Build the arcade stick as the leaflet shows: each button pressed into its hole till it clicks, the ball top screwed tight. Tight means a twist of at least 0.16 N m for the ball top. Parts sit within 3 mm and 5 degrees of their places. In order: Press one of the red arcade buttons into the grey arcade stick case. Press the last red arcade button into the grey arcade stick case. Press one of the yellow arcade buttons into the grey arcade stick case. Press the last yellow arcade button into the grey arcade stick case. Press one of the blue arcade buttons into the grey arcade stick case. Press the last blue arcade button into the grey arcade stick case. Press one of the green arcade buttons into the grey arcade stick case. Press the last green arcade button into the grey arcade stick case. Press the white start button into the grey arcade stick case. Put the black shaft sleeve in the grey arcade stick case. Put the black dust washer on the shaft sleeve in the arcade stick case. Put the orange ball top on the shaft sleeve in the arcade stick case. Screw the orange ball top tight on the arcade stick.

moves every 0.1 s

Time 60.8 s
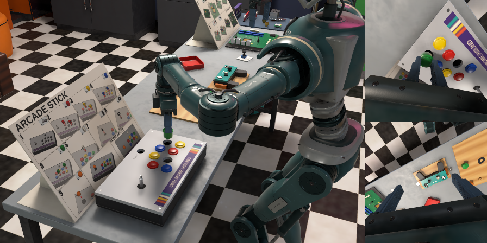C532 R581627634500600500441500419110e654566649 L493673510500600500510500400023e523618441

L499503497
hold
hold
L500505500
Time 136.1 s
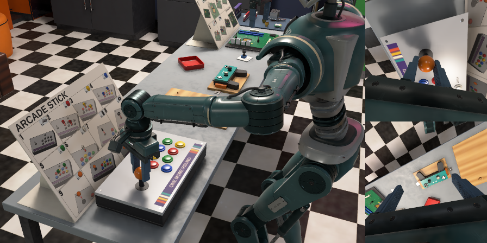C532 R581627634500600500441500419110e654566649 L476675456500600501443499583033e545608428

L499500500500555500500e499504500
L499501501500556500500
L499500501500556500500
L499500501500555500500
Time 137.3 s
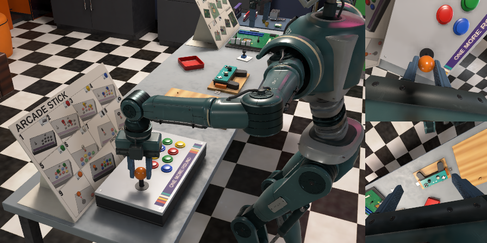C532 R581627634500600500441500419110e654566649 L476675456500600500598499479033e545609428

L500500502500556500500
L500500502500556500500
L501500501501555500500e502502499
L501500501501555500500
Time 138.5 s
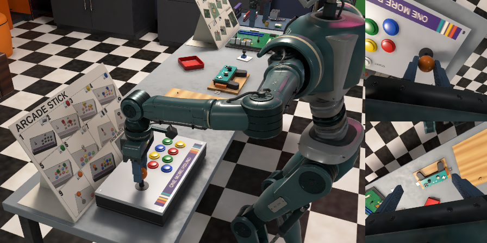C532 R581627634500600500441500419110e654566649 L476676455500600500476500403033e545610427

hold
L501500500500488500514
L501500500500475500508
L501500500500465500500
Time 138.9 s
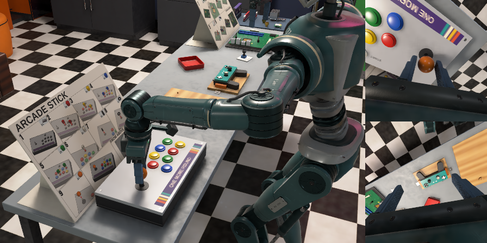C532 R581627634500600500441500419110e654566649 L476676455500600499492499400041e545610427

L500500500500459500500
L499500500500456500500
L499500500501455500500
L500500500501455500500e500501500
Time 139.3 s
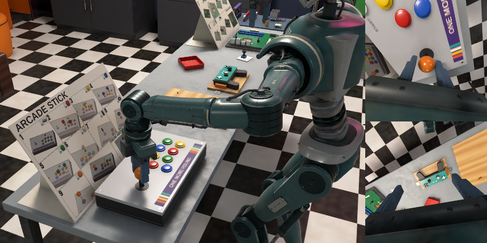C532 R581627634500600500441500419110e654566649 L476676456500600500558500419041e545609428

L500500499500456500500
L500500500500462500500
L500500500500471500460
L500500500500493500500
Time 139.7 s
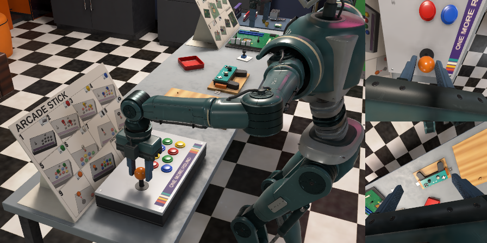C532 R581627634500600500441500419110e654566649 L476676456500600500589500455037e545609428

L500500501500516500500
L500500501500529500500
L500500501500534500500e501504499
L500500501500535500500
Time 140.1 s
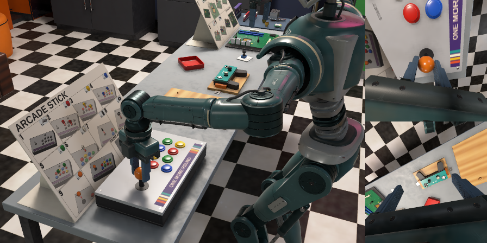C532 R581627634500600500441500419110e654566649 L476676456500600500569500427033e545609428

L500500501500535500500
L500500501500531500500
L500500501500525500500
L499500500500514500500
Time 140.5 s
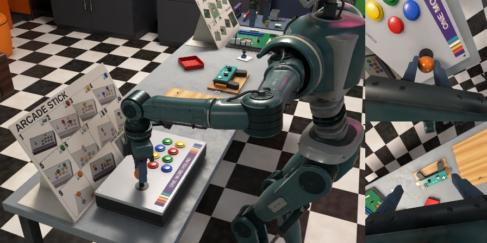C532 R581627634500600500441500419110e654566649 L476676456500600500530500405033e545610428

L499499500500506500500
hold
hold
L499499501500500501515
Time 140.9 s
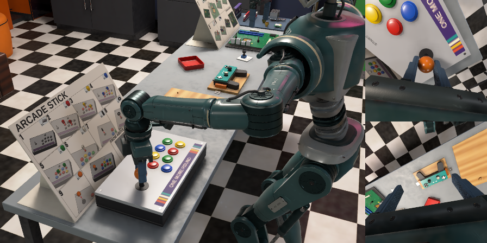C532 R581627634500600500441500419110e654566649 L476676456500600500528500404034e545610428

L499499501500500501513
hold
hold
L501499499500500499534
L501490500
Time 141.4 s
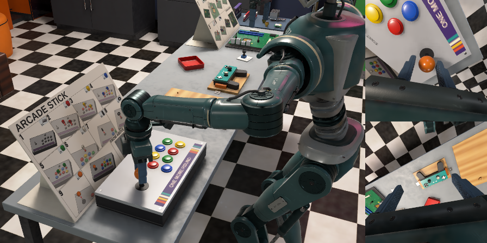C532 R581627634500600500441500419110e654566649 L476675456500600500528500404050e545609428

L501479501500500500500
L501465501
L503457502
L510456506e505501498
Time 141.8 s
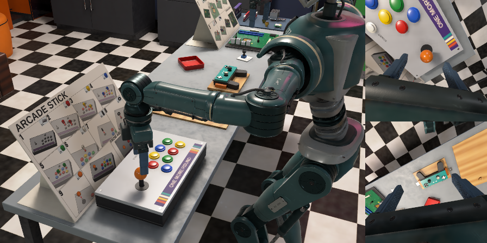C532 R581627634500600500441500419110e654566649 L477662456500600500528500404080e546609427

L519460510e508501497
L528468515e514499495
L534476519e515499495
L535483520e516498495
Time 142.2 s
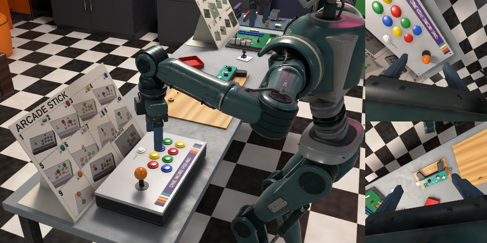C532 R581627634500600500441500419110e654566649 L488648462499600500528500404080e551609425

L531487518e516492496
L523491513e513488498
L515494508e509490499
L507497504e503496500
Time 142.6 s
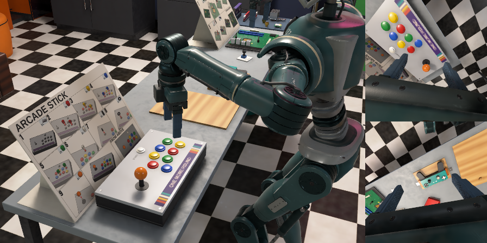C532 R581627634500600500441500419110e654566649 L498644468500600499528500404080e556605424

Le501498500
hold
hold
hold
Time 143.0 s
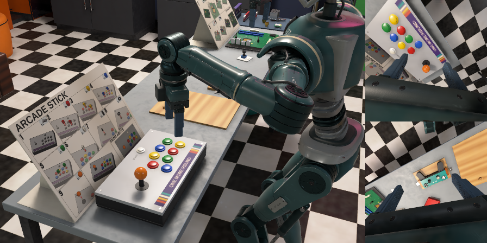C532 R581627634500600500441500419110e654566649 L498644468500600500528500404080e557605424

hold
hold
hold
hold
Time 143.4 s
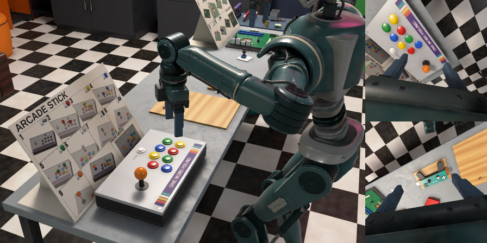C532 R581627634500600500441500419110e654566649 L498644468500600500528500404080e557605424

hold
hold
hold
hold
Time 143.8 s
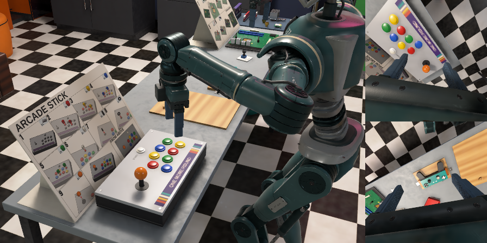C532 R581627634500600500441500419110e654566649 L498644468500600500528500404080e557605424

done
